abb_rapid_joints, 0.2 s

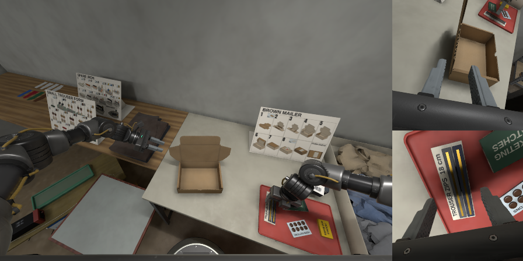R joints 44 58 -85 108 -62 -32 153, 340 -379 866, 0 -1 -100, -38 -93 1, 67. L joints 65 39 -94 68 -34 43 40, 571 178 1007, -3 -87 -49, -100 -1 7, 35. Torso joints 925. Base. Head 0 48. Camera 129 0 1619, 67 0 -74, 0 -100 0
T_ROB_R: MoveAbsJ [44.4,58.0,-85.0,107.5,-62.0,-31.8,152.7], vmax, fine, tool0;
T_ROB_R: g_MoveTo 67.3;
T_ROB_L: MoveAbsJ [65.4,38.8,-93.5,67.8,-34.5,43.1,39.9], vmax, fine, tool0;
T_ROB_L: g_MoveTo 35.4;
Set_torso [925.2];
Set_base [0.0,0.0,0.0];
Set_head [0.0,48.0];

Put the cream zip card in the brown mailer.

T_ROB_R: MoveAbsJ [42.1,56.8,-85.2,104.1,-58.5,-32.2,149.8], vmax, fine, tool0;
